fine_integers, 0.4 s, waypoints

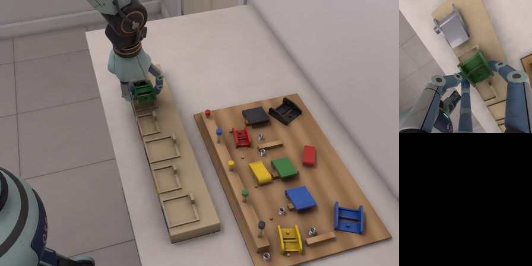R 304 246 74, 0 18 -98, 55 -82 -15, 30, tips 0 -6 145, 46 29 148, -8 5 150. Base. Camera 273 -580 794, 16 67 -73, 97 -23 0
30444,24621,7392,-28428,-8491,-764,3022,0,-566,14473,4585,2922,14819,-791,489,14981,0,0,0

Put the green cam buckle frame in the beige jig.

29920,25224,6884,-28709,-7637,-1636,1559,0,201,14069,3138,1812,14665,-630,416,14923,-2,10,-1
